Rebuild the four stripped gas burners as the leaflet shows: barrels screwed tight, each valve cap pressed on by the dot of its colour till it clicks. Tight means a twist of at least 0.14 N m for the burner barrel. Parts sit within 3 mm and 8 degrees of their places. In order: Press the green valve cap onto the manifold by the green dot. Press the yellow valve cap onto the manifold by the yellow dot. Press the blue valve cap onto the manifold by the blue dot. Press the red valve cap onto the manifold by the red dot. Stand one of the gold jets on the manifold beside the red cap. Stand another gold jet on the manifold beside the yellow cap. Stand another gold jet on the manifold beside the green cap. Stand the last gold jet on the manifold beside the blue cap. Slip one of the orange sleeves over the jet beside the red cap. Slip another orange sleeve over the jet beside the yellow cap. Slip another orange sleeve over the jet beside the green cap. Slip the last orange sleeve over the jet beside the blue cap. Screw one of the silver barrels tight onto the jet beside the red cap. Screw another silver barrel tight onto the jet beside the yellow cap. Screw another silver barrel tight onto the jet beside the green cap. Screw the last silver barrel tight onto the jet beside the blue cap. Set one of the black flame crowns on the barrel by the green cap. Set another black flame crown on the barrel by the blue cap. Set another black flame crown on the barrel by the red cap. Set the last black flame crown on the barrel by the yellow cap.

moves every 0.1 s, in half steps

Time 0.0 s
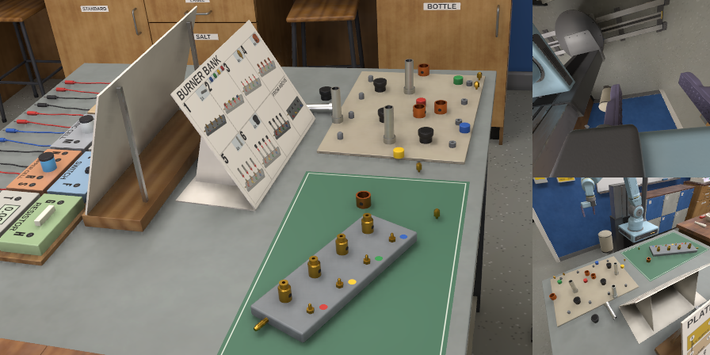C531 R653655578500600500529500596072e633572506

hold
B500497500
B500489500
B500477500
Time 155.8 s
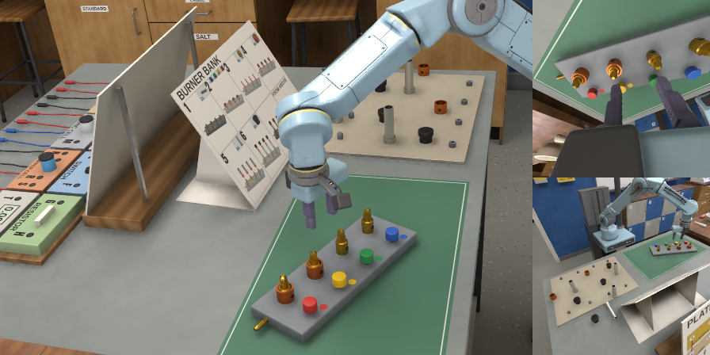C531 R501685515500600500573500569044e569603541

R544492593500520500500e539454555
R546496594500518500500e538460554
R547498593501520498500
R548496591501520498500
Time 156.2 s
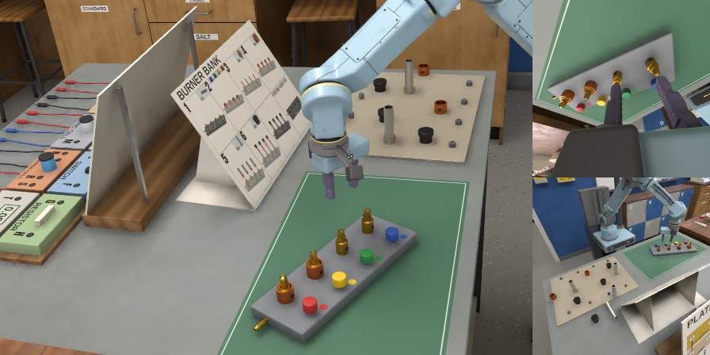C531 R511684535500600500582500557044e578593552

R550498592500518500500
R550500592500520500500
R551498591500520500500
R551498591501520498500
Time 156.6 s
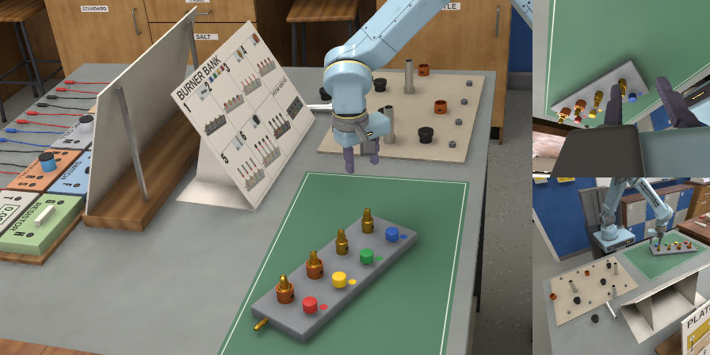C531 R522684555499600500590501544044e588587560

R551498591501520498500
R550500592500520500500
R550500592500518500500
R551500591498518499500
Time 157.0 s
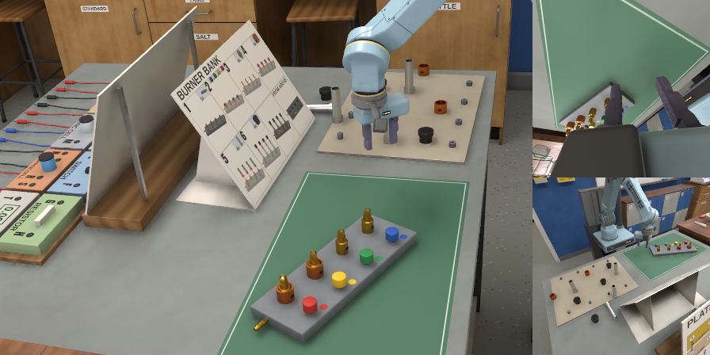C531 R533684576500600500595500531044e596582567

R549500587500520500500
R551498591501520498500e530490534
R550500592501520498500
R548500594500520500500
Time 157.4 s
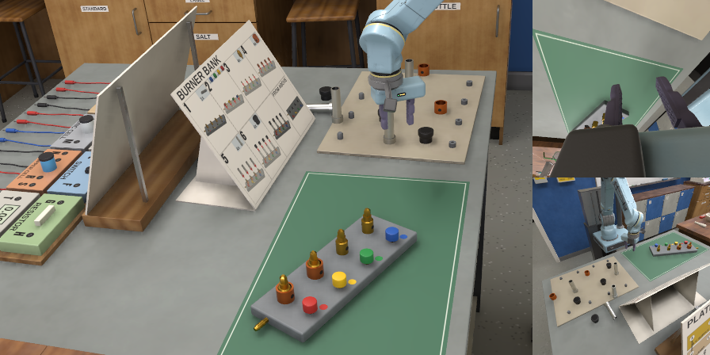C531 R544684596500600500599500515044e602580574

R550500592500518500500
R550498592500518500500
R548498591500520500500
R550500592500520500500
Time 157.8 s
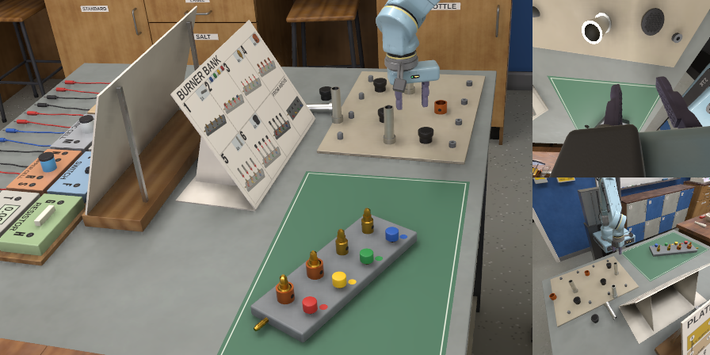C531 R555684616500600500600500501044e607580581

R550502592500520500500
R550502592501520498500
R549502589501520498500
R550504588500520500500
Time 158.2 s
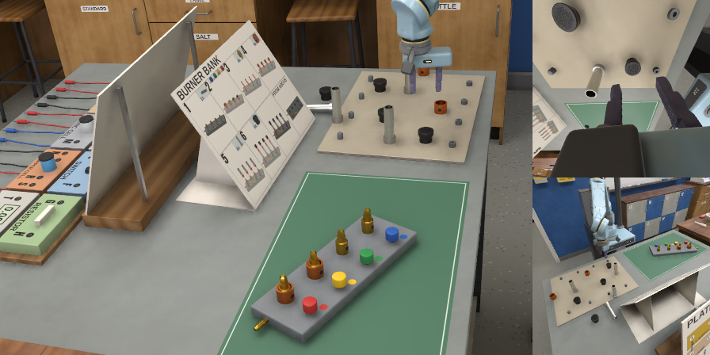C531 R565684633500600500599500488044e610582589

R551502591500520500500
R550504592500520500500e517518549
R547512588500520500500
R547526585502520501500
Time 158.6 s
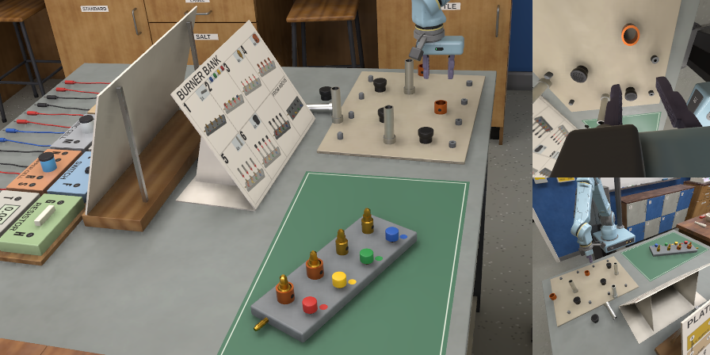C531 R576685653500600499596500473044e613586599

R532546558502512501500
R518560530
R506558512
R502550501
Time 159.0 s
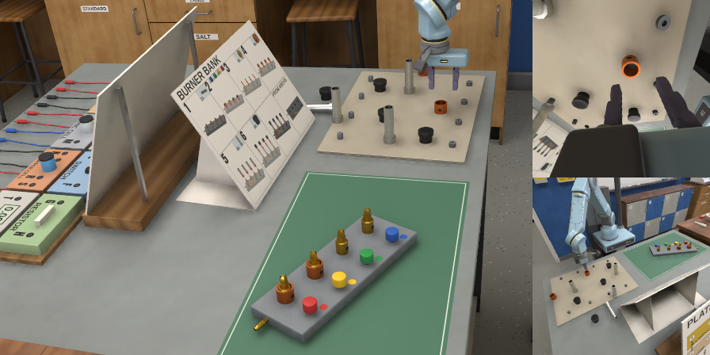C531 R581698662500600500595500468044e611593608

R500538497
R497526498
R498514499
hold
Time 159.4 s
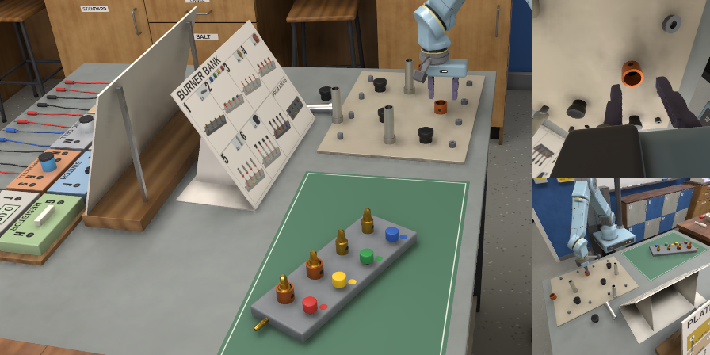C531 R580703662500600500595500468044e610595611

hold
hold
R499506502
R498512503
R498518503
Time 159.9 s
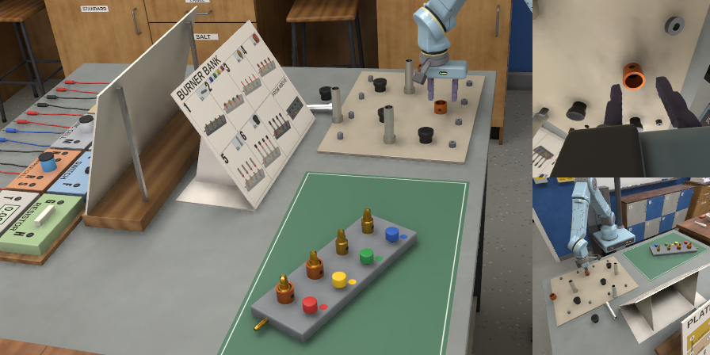C531 R580705662500600500595500468044e609596611

R500518500
R500518500
R500518500
R498516499
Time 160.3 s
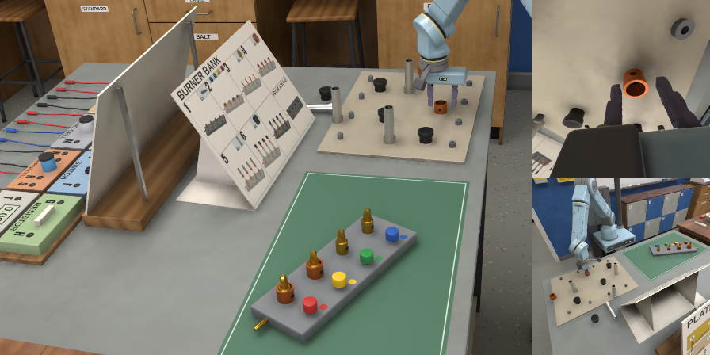C531 R580709662500600500595500468044e608598613

R498512499
R500506500
hold
R500500500500502500476
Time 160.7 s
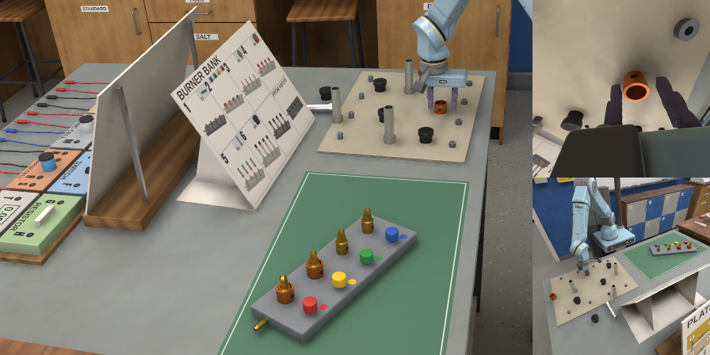C531 R580710662500600500595500468044e607599614

R500500500
hold
hold
hold
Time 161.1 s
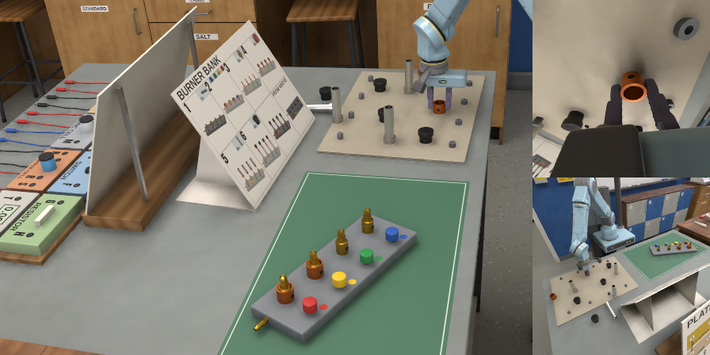C531 R580710662500600500594500467030e607599614

hold
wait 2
R500482500
R500464500
R499448502
